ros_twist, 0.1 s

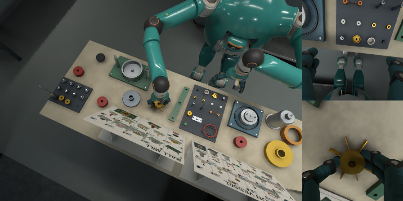R 601 -309 17, 0 0 -100, -55 84 0, 36, tips 0 -29 145, 12 22 146, -12 26 146. L 439 -10 139, 0 0 -100, 0 -100 0, 126, tips 0 75 145, 12 -74 147, -12 -74 147. Base. Camera 910 -245 917, -32 -11 -94, -34 94 0

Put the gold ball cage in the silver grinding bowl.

right_twist: {linear: {x: -0.001, y: -0.001, z: 0.022}, angular: {x: 0.00, y: 0.00, z: 0.00}}
right_gripper: {position: 0.021}
right_thumb: {thumb_x: 0.000, thumb_y: 0.019, thumb_z: 0.000}
right_index: {index_x: 0.000, index_y: 0.000, index_z: 0.000}
right_middle: {middle_x: 0.000, middle_y: 0.000, middle_z: 0.000}
left_twist: {linear: {x: 0.000, y: 0.000, z: 0.000}, angular: {x: 0.00, y: 0.00, z: 0.00}}
left_gripper: {position: 0.126}
left_thumb: {thumb_x: 0.000, thumb_y: 0.000, thumb_z: 0.000}
left_index: {index_x: 0.000, index_y: 0.000, index_z: 0.000}
left_middle: {middle_x: 0.000, middle_y: 0.000, middle_z: 0.000}
cmd_vel: {linear: {x: 0.000, y: 0.000}, angular: {z: 0.00}}
